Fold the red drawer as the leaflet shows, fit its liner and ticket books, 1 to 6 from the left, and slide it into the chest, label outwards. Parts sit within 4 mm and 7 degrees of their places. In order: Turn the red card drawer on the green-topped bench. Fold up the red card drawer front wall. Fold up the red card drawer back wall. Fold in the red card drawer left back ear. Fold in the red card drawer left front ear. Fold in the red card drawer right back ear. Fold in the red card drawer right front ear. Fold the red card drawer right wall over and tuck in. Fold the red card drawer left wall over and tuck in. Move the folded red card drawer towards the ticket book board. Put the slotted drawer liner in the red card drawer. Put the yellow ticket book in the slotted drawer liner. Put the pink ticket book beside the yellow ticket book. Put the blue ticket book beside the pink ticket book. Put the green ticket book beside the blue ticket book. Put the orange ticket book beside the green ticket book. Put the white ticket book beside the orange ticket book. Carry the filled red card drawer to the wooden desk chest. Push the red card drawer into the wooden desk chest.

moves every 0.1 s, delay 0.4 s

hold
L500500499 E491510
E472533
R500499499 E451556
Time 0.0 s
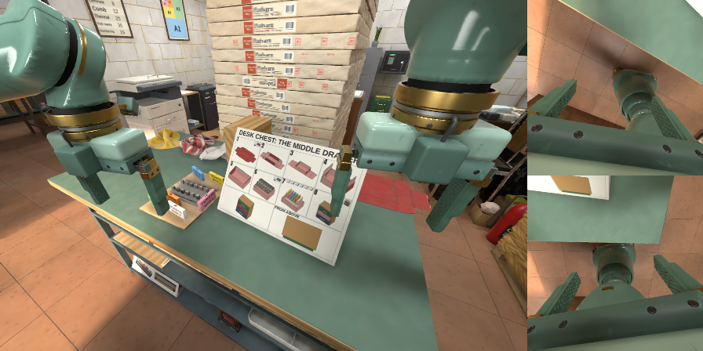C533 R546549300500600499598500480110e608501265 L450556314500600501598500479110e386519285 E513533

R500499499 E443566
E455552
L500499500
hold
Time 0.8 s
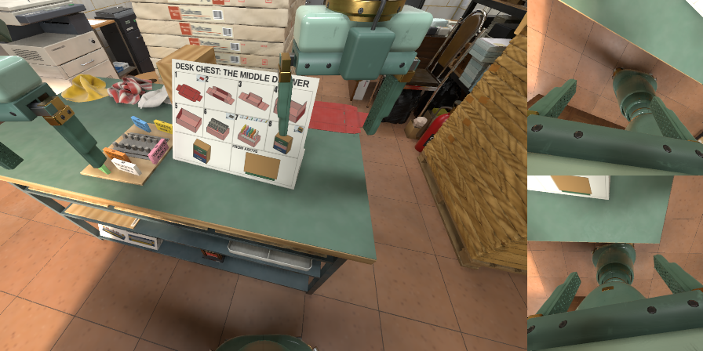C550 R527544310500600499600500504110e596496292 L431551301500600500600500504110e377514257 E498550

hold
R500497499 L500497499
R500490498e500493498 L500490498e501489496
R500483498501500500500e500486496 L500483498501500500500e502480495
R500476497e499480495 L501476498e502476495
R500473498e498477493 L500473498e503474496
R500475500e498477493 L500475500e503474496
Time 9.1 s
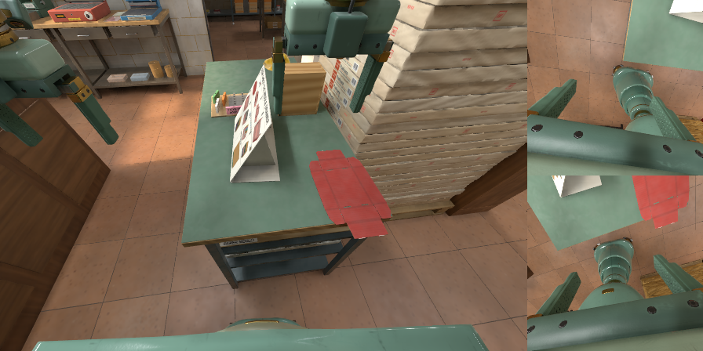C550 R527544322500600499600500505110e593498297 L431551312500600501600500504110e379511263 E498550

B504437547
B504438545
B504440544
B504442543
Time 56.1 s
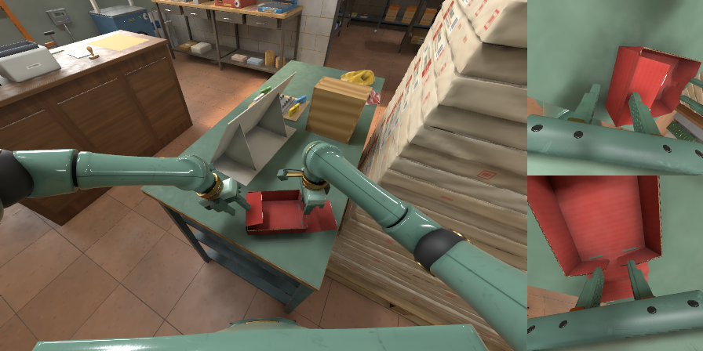C550 R539638333500600501493499600025e591596285 L488636331547588503588453506044e405556297 E498550

hold
R499507499
hold
hold
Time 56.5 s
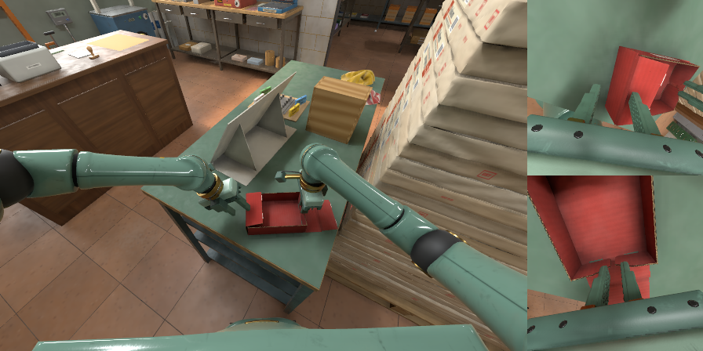C550 R538639333500600501493499600018e590597285 L488636331547588503588453506044e405556297 E498550

R499506500501500500500
R499505500503500500507
hold
hold
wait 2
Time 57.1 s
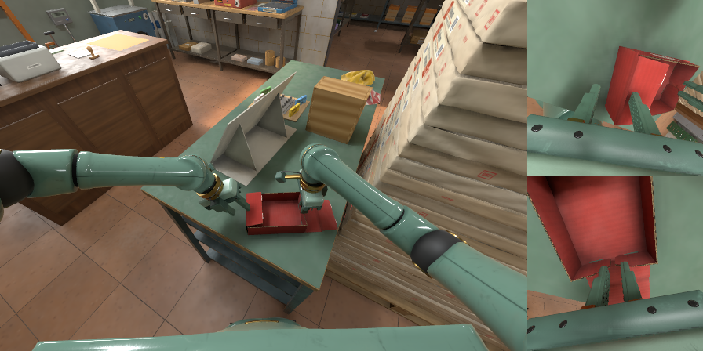C550 R538639333500600503493497600017e590597284 L488636331547588503588453506044e405556297 E498550

hold
L507501500500500501497
L514499501
L516498501500500500497
L515498501500500501500
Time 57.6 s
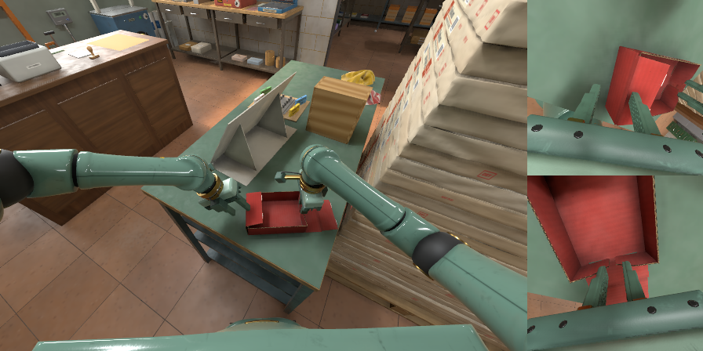C550 R538638333500600504493496600023e590597284 L488636331547588503588453506044e405556297 E498550

L509500502503499504497
L503502503506497508500
L501502503507496510497e513487509
L500502503508497510500
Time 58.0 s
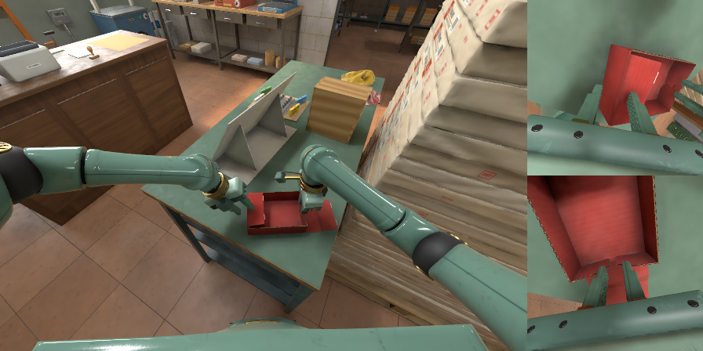C550 R538638333500600504493496600023e590597284 L493635331547588503588453506038e410556300 E498550

L500502504509497509497
L500502504509497509500
L501503505509497510496
L501503505509497510500
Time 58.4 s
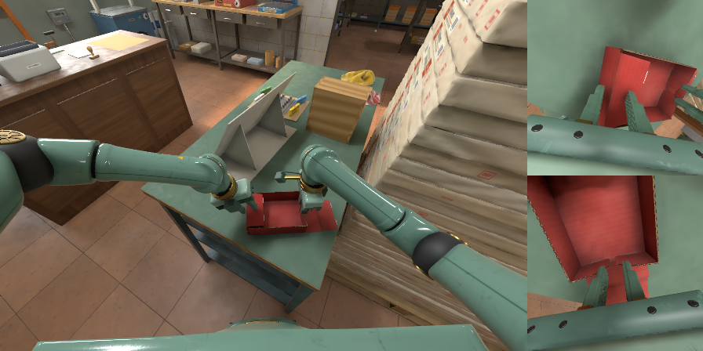C550 R538638333500600504493496600023e591597284 L495635332536592513593463506032e415551303 E498550

L500503505510497509497
L499503506510498508500
L499504506510499508500
L500504506511498508497e516504503
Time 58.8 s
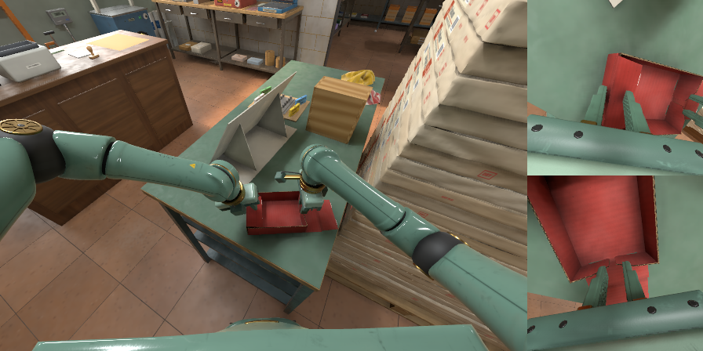C550 R538638333500600504493496600023e590597284 L495636333521594527597476506026e422551306 E498550

L500505506512498508500e518505503
L499506507512499507500
L499506507512500507500e512515499
L499505507512500507497e508522496
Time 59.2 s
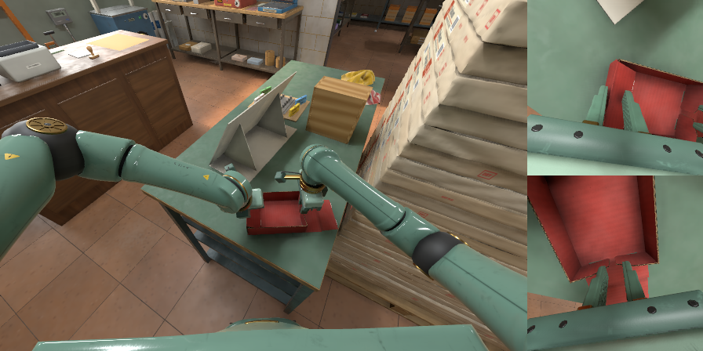C550 R538638333500600504493496600023e591597284 L495637335509590542599487506020e428552308 E498550

L498506507512499505500e502525494
L497506507511500502496e496527491
L496506507511500501500e493528489
L495507507511500501497e494526489
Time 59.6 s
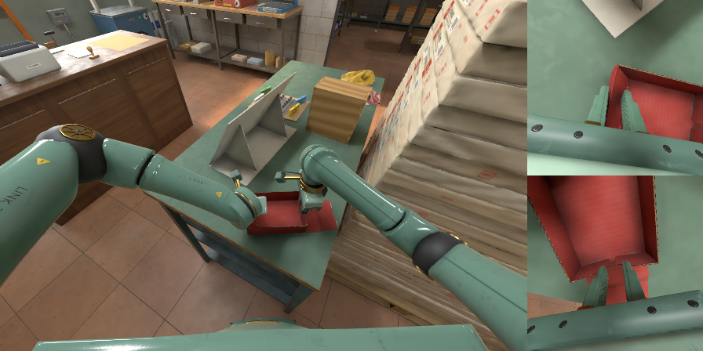C550 R538638333500600504493496600023e590597284 L494639338499581558600497506017e434558307 E498550

L496505505507500501500e496516493
L497503503
hold
hold
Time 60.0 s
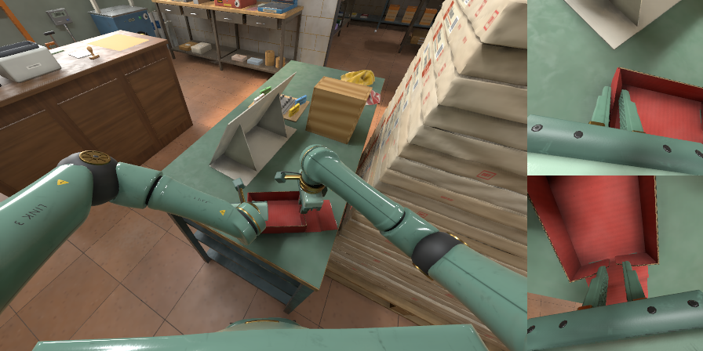C550 R538638333500600505493495600023e590597284 L494641341496570572600499506012e432570303 E498550

L498501502499499500497
hold
L497501502500499501497
hold
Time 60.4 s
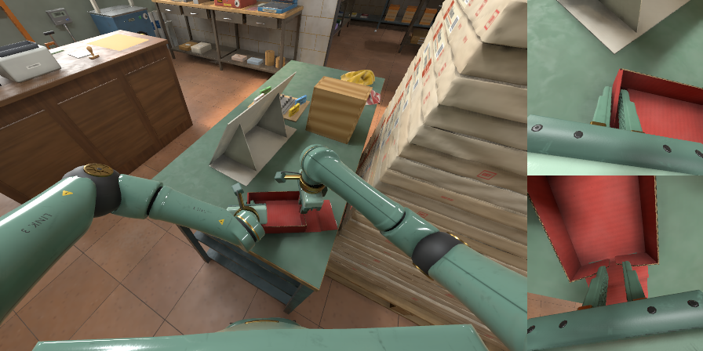C550 R538638333500600504493496600023e590597284 L493642341496566575600500505012e431571303 E498550

hold
hold
hold
hold
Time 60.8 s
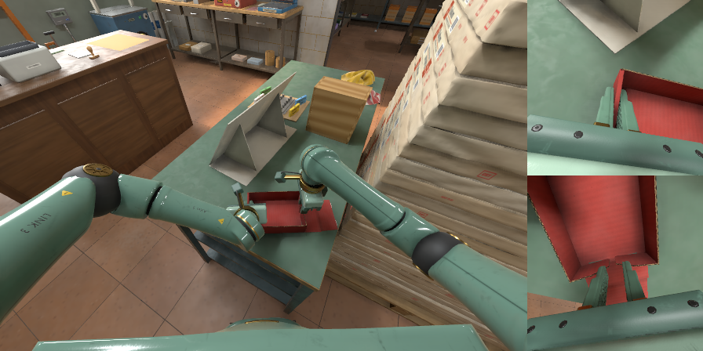C550 R538638333500600504493496600023e590597284 L493642341496567574600499505006e431571303 E498550

L498500502500499500500
hold
hold
L498506502500499500508
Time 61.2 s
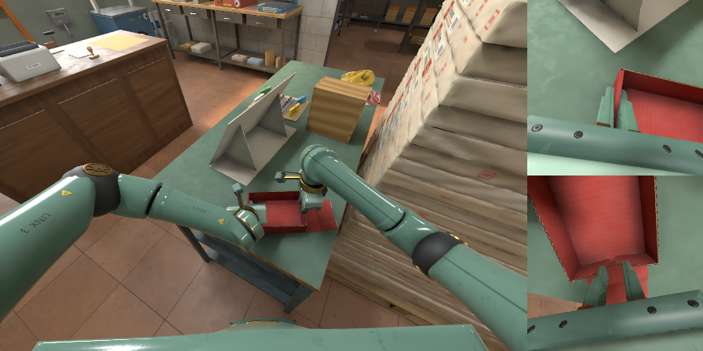C550 R538638333500600504493496600023e590597284 L493642341496567574600500505005e431571303 E498550

L499511501
L499517501
L499520501
L499516501
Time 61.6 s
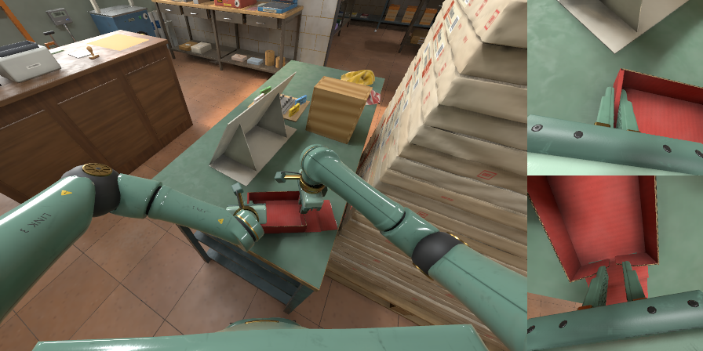C550 R538638333500600504493496600023e590597284 L493642341497567574600500505005e431571302 E498550

L499514501500499500508
hold
hold
R501498500499500499505
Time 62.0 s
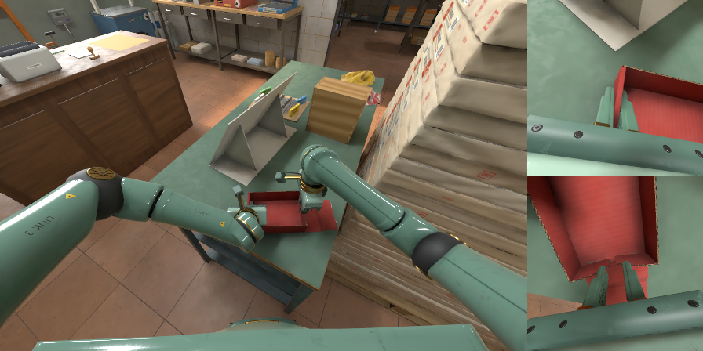C550 R538638334500600505493495600023e590597285 L493645342496567574600500505007e432573302 E498550

R503489500499502499500
R510483500500512500500
R518482501500525500490
R525490501499535500500e519491498
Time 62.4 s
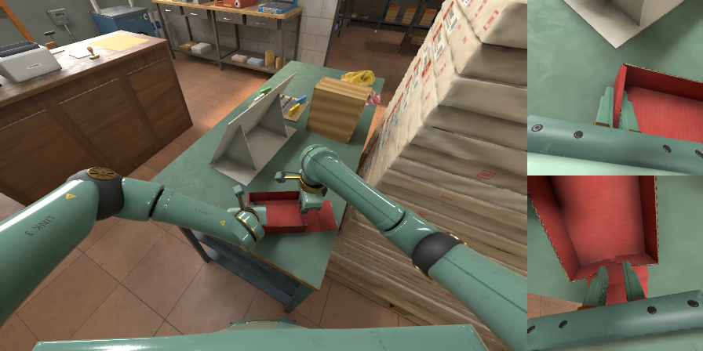C550 R538638333500600504493496600023e591597285 L493645342496568573600500505006e432573302 E498550

R530499501499541500484e520494493
R531504501499543500500e521495492
R531504501500544500480e520494492
R531504501500544500500e520493491
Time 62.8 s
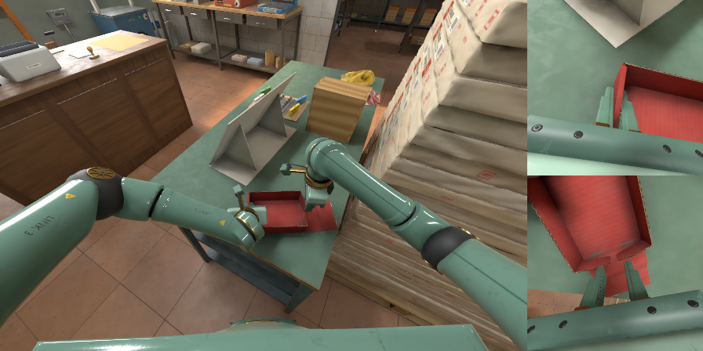C550 R543631333501600505519495598028e597593286 L493645341497568573600500505006e432572302 E498550

R531504501499543500493e518493491
R531504501499544500500e518493491
R529503501500540499500e516493492
R518502500500525500500
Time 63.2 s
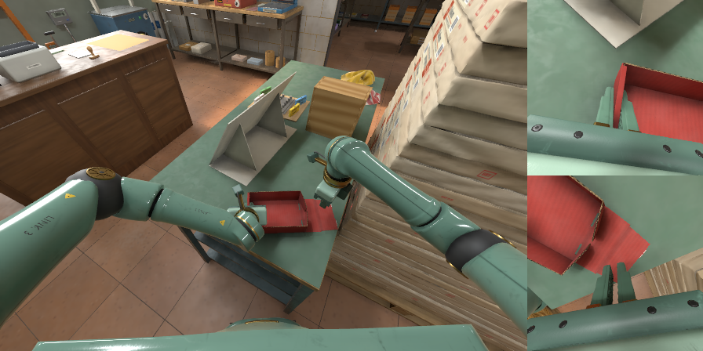C550 R557632333504600503575495566006e606590281 L493645341496568573600500505006e432572302 E498550

hold
R500501501
hold
hold
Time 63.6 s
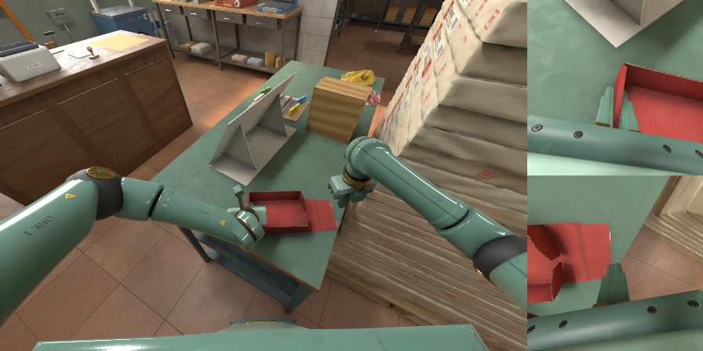C550 R569633333505600501599495510000e613588278 L493645341496568573600500505006e432572302 E498550

hold
hold
R499500502
hold
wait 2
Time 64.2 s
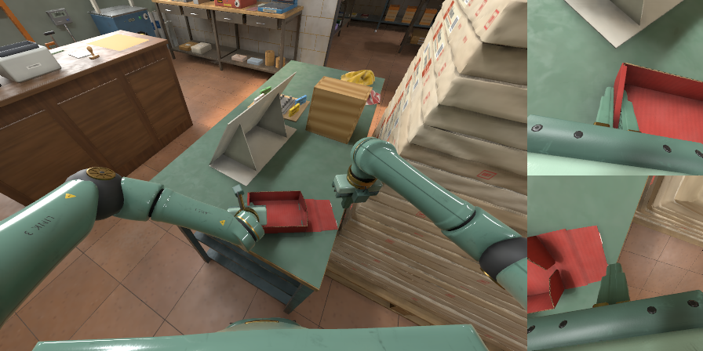C550 R570634332505600500600495508000e613588278 L493645341496568573600500505006e432572302 E498550

R501514499
R501528498499501500500
R501532498
R501530499500501499500
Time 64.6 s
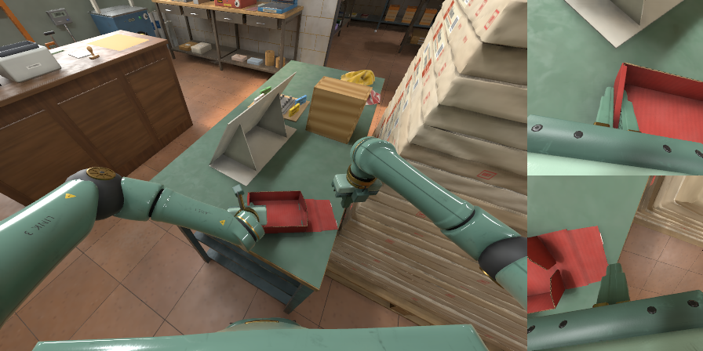C550 R570633333505600500600495508000e613588278 L493645341496568573600500505006e432572302 E498550

R500523499
R500515500
R500508501
hold
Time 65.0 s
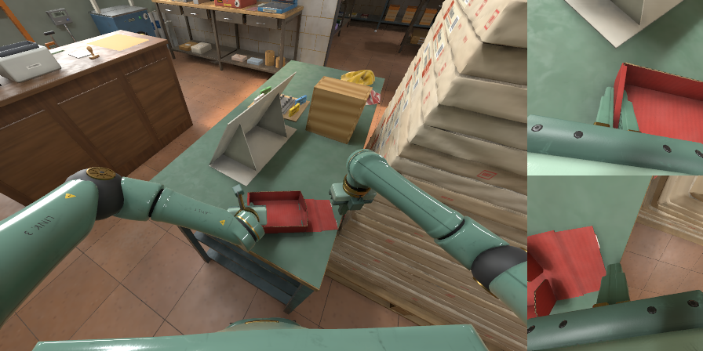C550 R570646331505600499600495506000e610593275 L493645341496568573600500505006e432572302 E498550

R500505501500500500500
hold
hold
R496503501
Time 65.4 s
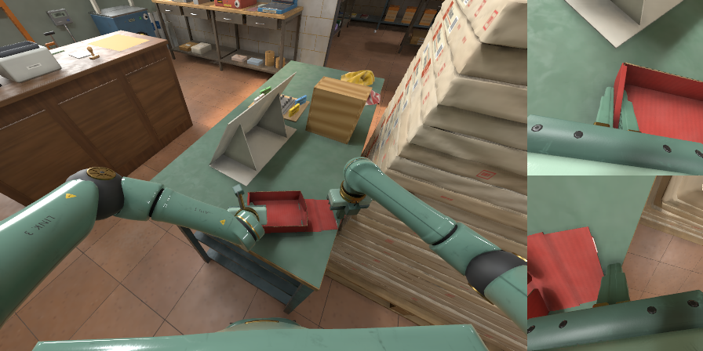C550 R570649332505600500600495506000e609594274 L493645342496568573600500505006e432572302 E498550

R492501501
R490495501500500501500
R493488501500500502500
R494482501500500504500
R491481500500500507500e503497500
R487485500499500511500
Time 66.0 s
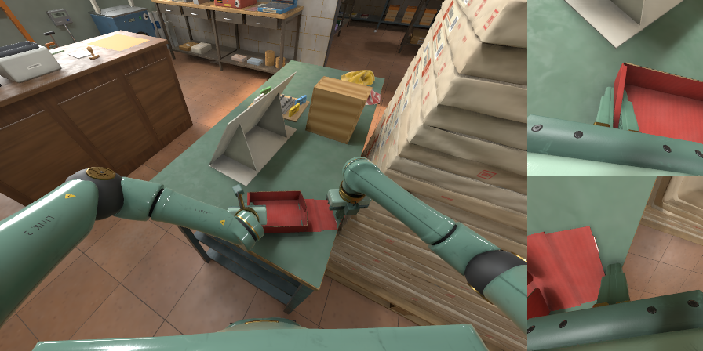C550 R568649331505600500600495506000e608594275 L493645341496569573600500505006e432572302 E498550

R484490500499500515500
R482494500499500516500
R479498500499500516500
R475502499499500516500
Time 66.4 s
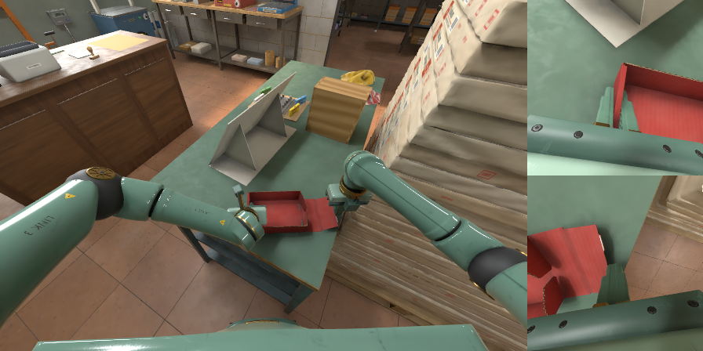C550 R565641331498600500600502506000e610592275 L493645341496569573600500505006e432572302 E498550

R476507499499500514500
R487515500
R499516501
R505517501500500495500
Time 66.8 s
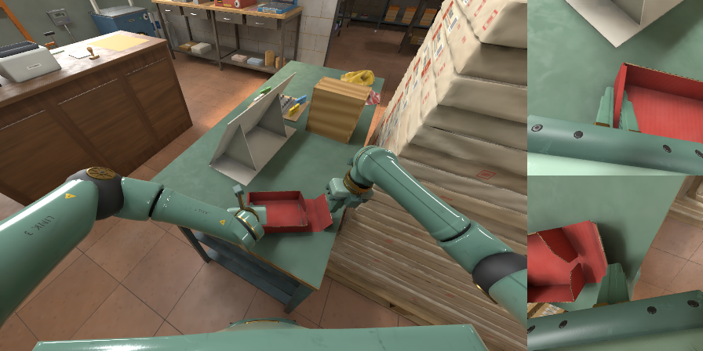C550 R558638331476597499597524506000e610594273 L493645342496569573600500505006e432572302 E498550

R506518501500500489500
R505514501500500486500e490504506
R504511501500500485500
R501506501501500487500
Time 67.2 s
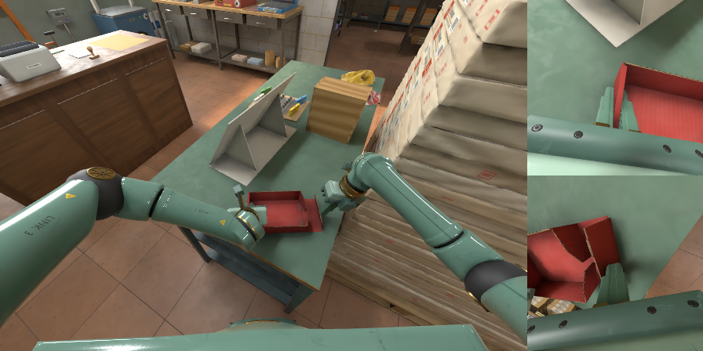C550 R554643330468595498595532506000e608597271 L493645341496569573600500505006e432572302 E498550

R499502501501500490500
R497501500500500494500
R496501501
R497501501
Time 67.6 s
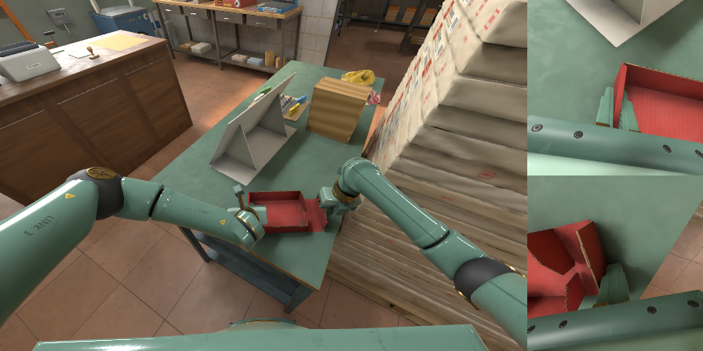C550 R556649331488599499599512506000e604598273 L493645341496569573600500505006e432572302 E498550

hold
hold
hold
R498501501
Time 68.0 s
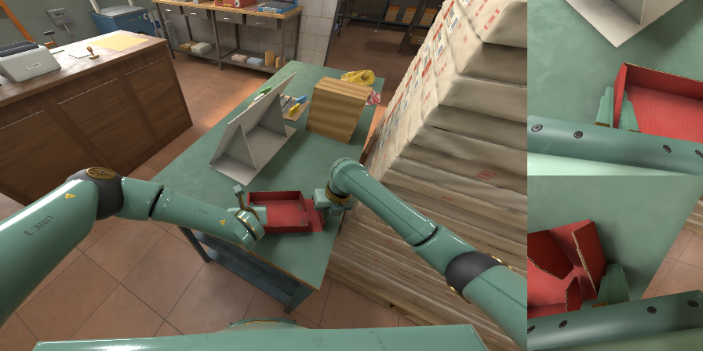C550 R555649331495600499600505506000e602598275 L493645341496569573600500505006e432572302 E498550

R497501501
hold
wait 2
R498497500500500504500
R498493501500500509500
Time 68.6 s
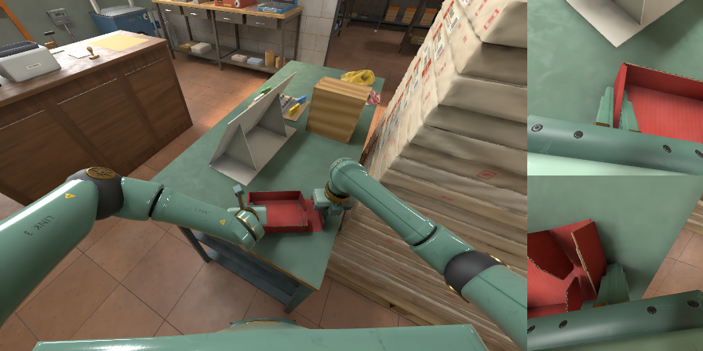C550 R555649331495600499600505506000e602598275 L493645341496569573600500505006e432572302 E498550

R496491501499500511500
R495490501499500511500
R493489500499500511500
R491489500500500510500
R488489500500500508500 L499510502503499500500
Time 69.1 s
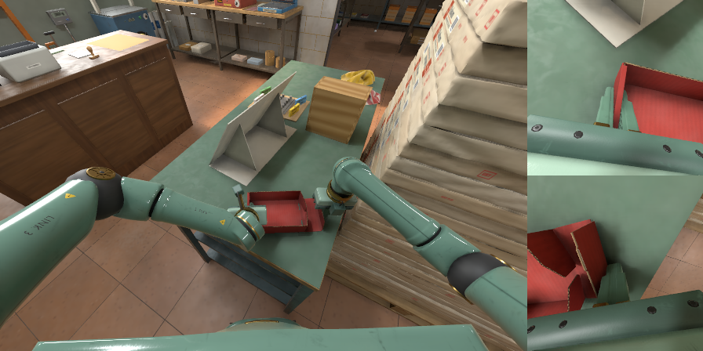C550 R555647331487599499599513506000e605597274 L493645341496569573600500505006e432572302 E498550

R485490500499499507500
R484493500499499505500
R484497500500500504500
R489499501500500504500
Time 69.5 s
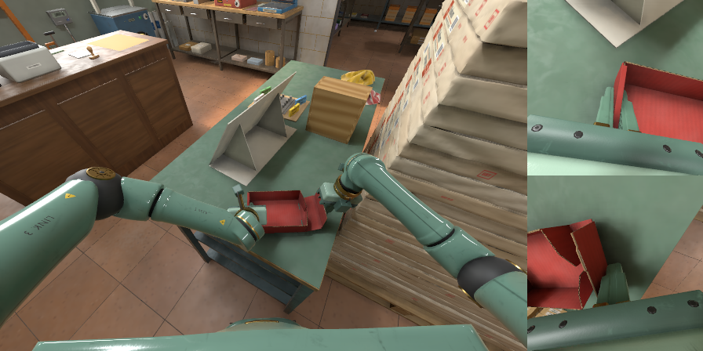C550 R553642330474597499596526505000e607597272 L493645341496569573600500505006e431572302 E498550

R495498501500500505514
R500496502500500506500
R503494503500500507516
R502494505499500507500
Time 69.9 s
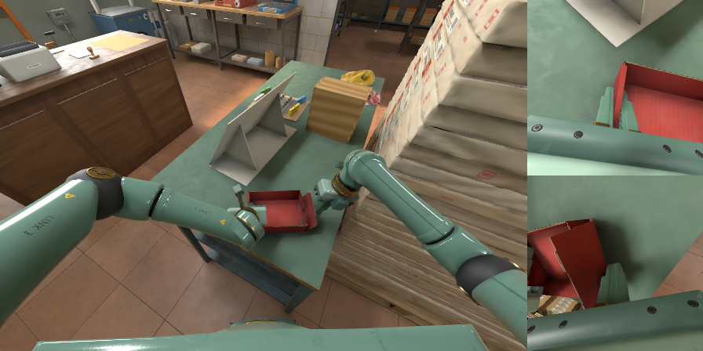C550 R547639330468595498594532506000e606597273 L493645341496569572600500505006e432572302 E498550

R500496505499500506514
R495498506500500505500
R490500505500500503500e491505501
R492501503
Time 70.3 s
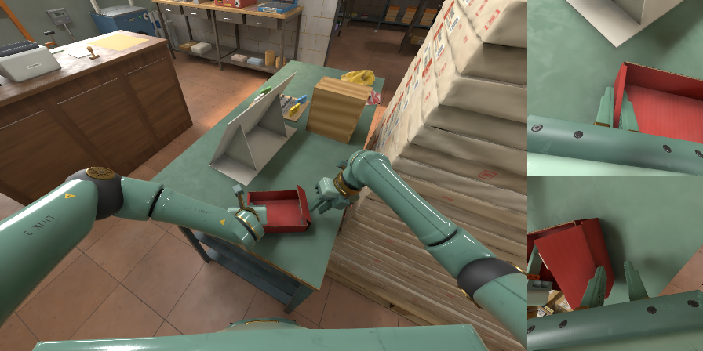C550 R547637331459591498591541506030e607597272 L493645341497569573600499505006e432572302 E498550

hold
hold
hold
hold
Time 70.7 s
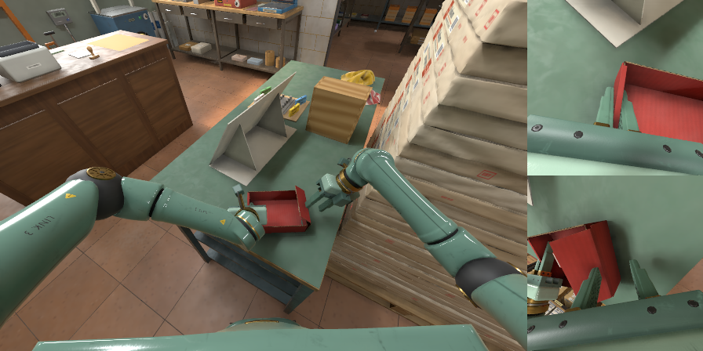C550 R544636332453588497588547506044e604598272 L493645341496569572600500506006e432572302 E498550

R491501501499500500497
R483501500
R482500500500500500497
R486500500501500500500
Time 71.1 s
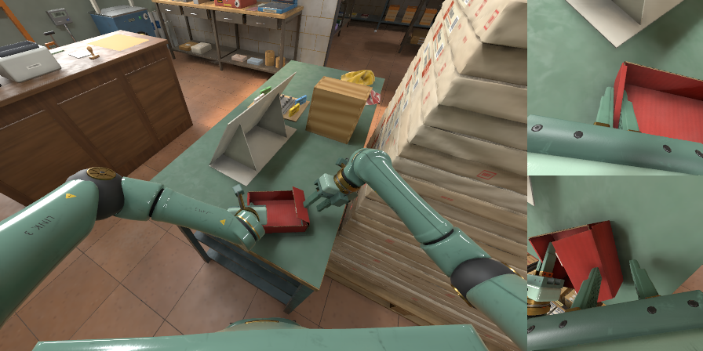C550 R544636332454589497588546506044e604598272 L493645341496569572600500506006e432572302 E498550

R492501502504502497497
R496502503507503493500
R499502504508503491497
R500502504508504491500
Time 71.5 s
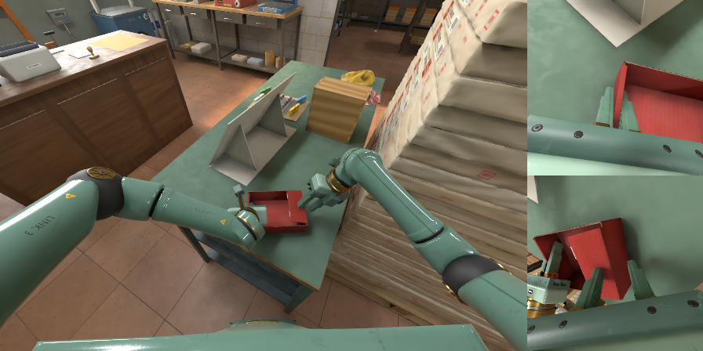C550 R537636332454589497588546506038e601599274 L493645341496569572600500506006e432572302 E498550

R500503504509504492497
R500503505510503492500
R500503505510502491497
R500503505510503491496e492507495
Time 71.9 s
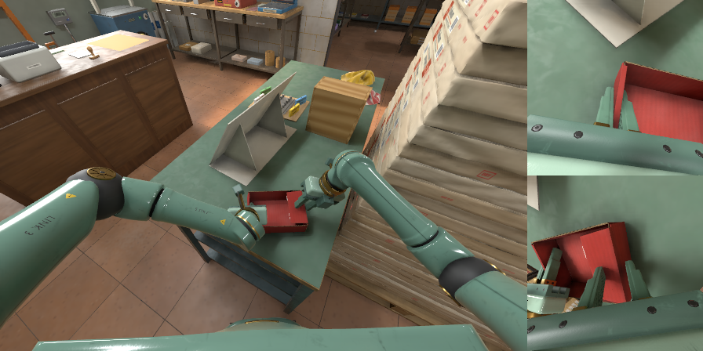C550 R536637333465593510594535506032e600600273 L493645341496569572600500506006e432572302 E498550

R500504506511503492500
R500504507511502493497
R500504507511502494500
R500504506512502494500
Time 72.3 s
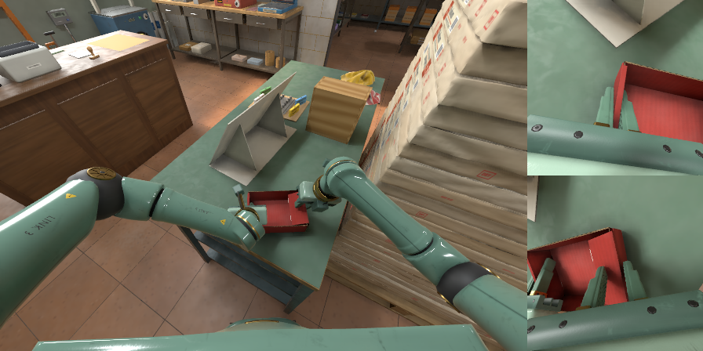C550 R536637335477594526597522506025e598603271 L493645341496569572600500506006e432572302 E498550

R500505507513501493500
R501507507512501493500
R502506508512501494500
R502506508513500495497
